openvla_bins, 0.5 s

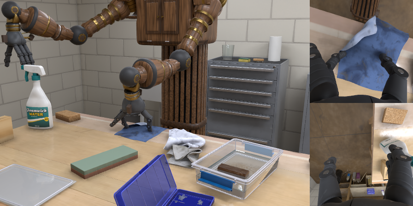R -614 -173 1422, 1 97 25, 86 12 -49, 126, tips 0 -75 145, 23 74 147, 0 74 147, -23 74 147. L -74 97 1308, 9 84 54, 95 10 -30, 83, tips 0 55 145, 23 -102 129, 0 -46 147, -23 -102 129. Camera 436, -1 -97 -25

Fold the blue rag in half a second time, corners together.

128 128 128 128 128 128 255 128 128 128 128 128 128 128 128 128 128 128 128 123 128 130 131 127 126 195 128 131 128 128 128 128 128 123 128 128 128 128
